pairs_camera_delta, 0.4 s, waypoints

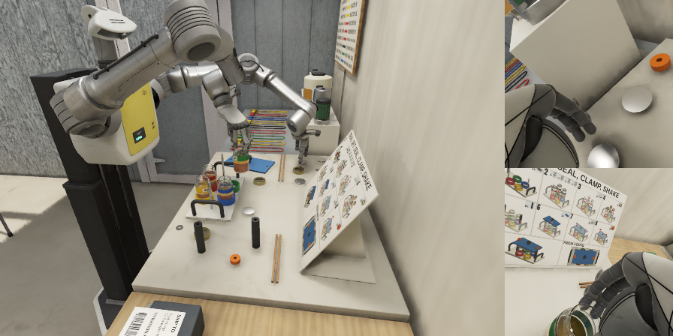R -42 -73 939, 3 89 46, 59 35 -73, 37, tips 14 24 134, 26 77 136, 6 76 135, -11 46 60. L 239 -53 1293, 2 89 45, -31 44 -85, 60, tips 12 -13 134, 26 -88 135, 7 -89 135, -11 -43 71. Base. Camera 583, -2 -89 -46

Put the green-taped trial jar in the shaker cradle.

R: position x=-39 y=+9 z=+72 rotation rx=-0.1 ry=-1.8 rz=-0.2 grip=-14 thumb thumb_x=+3 thumb_y=+33 thumb_z=-11 index index_x=-2 index_y=-19 index_z=-5 middle middle_x=-1 middle_y=-14 middle_z=-5 ring ring_x=+0 ring_y=+0 ring_z=+0 | L: rotation rx=+0.1 ry=-0.5 rz=-0.2 grip=+1 thumb thumb_x=+0 thumb_y=+0 thumb_z=+0 index index_x=+0 index_y=+0 index_z=+0 middle middle_x=+0 middle_y=+0 middle_z=+0 ring ring_x=+0 ring_y=+0 ring_z=+0 | base forward=+0 left=+0 turn_left=+0.0
